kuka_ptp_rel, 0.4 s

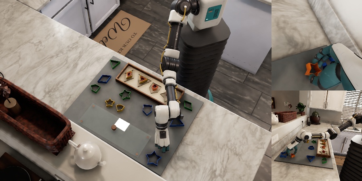R joints 45 26 50 20 -60 -3, 617 -501 51, 0 0 -100, 97 -25 0, 25, tips 15 28 124, 24 68 125, 6 68 125, -10 40 63, -21 39 56. Torso joints 454. Base. Camera 1163 -863 1642, -50 18 -85, 33 94 1

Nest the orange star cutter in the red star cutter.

PTP_REL {A1 -10.14, A2 1.91, A3 20.12, A4 -1.63, A5 -9.62, A6 11.41}
GRIP(10.0)
SET_thumb({thumb_x -0.4, thumb_y 1.3, thumb_z -0.2})
SET_index({index_x -0.3, index_y -1.1, index_z 0.0})
SET_ring({ring_x 0.0, ring_y -0.1, ring_z -1.3})
SET_little({little_x -0.2, little_y 0.1, little_z -2.5})
